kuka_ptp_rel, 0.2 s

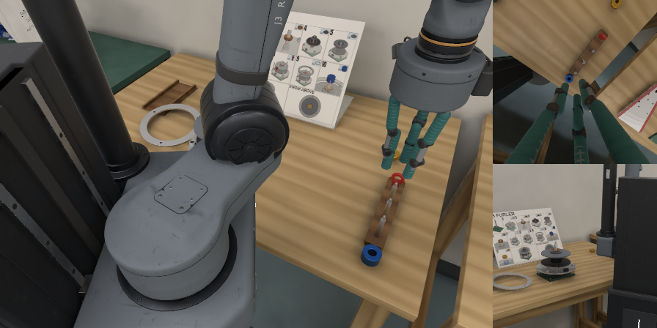R joints -56 45 5 126 -15 57 35, 406 178 229, 1 0 -100, 64 77 1, 26. Torso joints 790. Base. Camera 174 -219 631, -5 71 -70, 100 1 -6

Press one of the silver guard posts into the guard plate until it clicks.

PTP_REL {A1 -0.20, A2 0.31, A3 0.57, A4 0.67, A5 0.47, A6 -1.51, A7 0.35}
SET_torso({t1 -18.0})
